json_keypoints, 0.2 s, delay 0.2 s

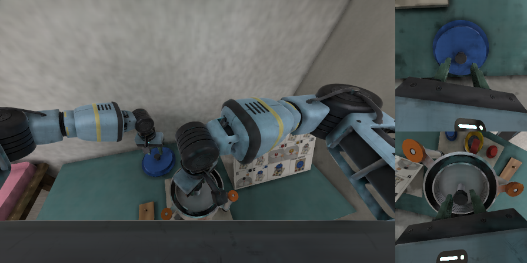R 294 2 226, 1 0 -100, -72 69 -1, 40. L 505 208 93, 0 0 -100, 2 100 0, 47. Base. Camera 143 0 637, 67 0 -74, 0 -100 0
{"right": {"points": [293.3, 2.5, 345.9, 316.2, -18.3, 226.1, 272.6, 23.2, 225.7]}, "left": {"points": [505.6, 207.6, 212.7, 506.0, 241.6, 92.8, 504.8, 174.5, 92.5]}, "base": [0.0, 0.0, 0.000]}

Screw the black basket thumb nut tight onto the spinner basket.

{"right": {"points": [294.2, 2.4, 346.1, 324.5, 5.9, 226.2, 264.7, -1.4, 226.0]}, "left": {"points": [505.8, 207.3, 212.8, 506.2, 241.3, 93.0, 504.9, 174.3, 92.7]}}
